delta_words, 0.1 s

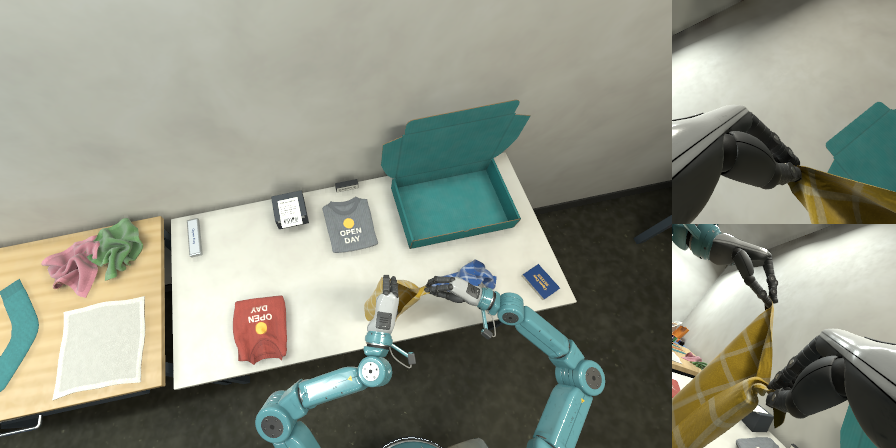R 216 1112 307, -81 55 20, -46 -81 37, 0, tips 15 36 125, 21 49 125, 5 48 125. L 90 965 287, 14 49 86, -7 87 -49, 0, tips 16 -39 125, 21 -50 126, 4 -47 126. Base. Camera 1344, -5 90 42, 100 5 0

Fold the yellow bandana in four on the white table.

R left 3 down 6 near 1 tipnear 6 tipleft 3 open 1t501512496i499493498m500496498 L right 12 up 9 away 1 tipaway 0 open 1t500488496i499507497m500503499
